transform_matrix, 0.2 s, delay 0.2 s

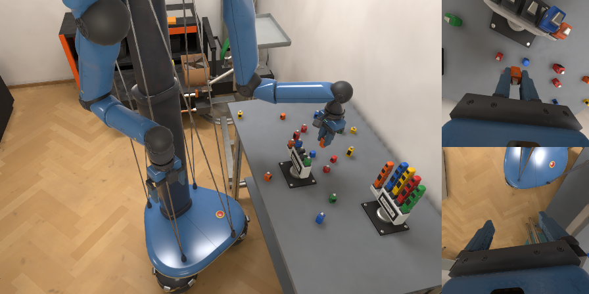R 210 -205 952, 0 0 -100, 0 100 0, 94. L 414 378 930, 0 0 -100, -96 28 0, 23. Base. Camera 762 -500 1770, -50 48 -72, 68 73 1
right matrix: -1.000 0.000 0.000 0.210 0.000 1.000 -0.001 -0.205 0.000 -0.001 -1.000 0.952; gripper: 0.094
left matrix: -0.280 -0.960 -0.001 0.414 -0.960 0.280 0.002 0.378 -0.001 0.002 -1.000 0.930; gripper: 0.023
base: 0.000 0.000 0.000

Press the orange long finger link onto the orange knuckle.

right matrix: -1.000 0.000 0.000 0.210 0.000 1.000 0.000 -0.205 0.000 0.000 -1.000 0.952
left matrix: 0.431 -0.902 -0.001 0.363 -0.902 -0.431 0.002 0.354 -0.002 0.000 -1.000 0.946; gripper: 0.000
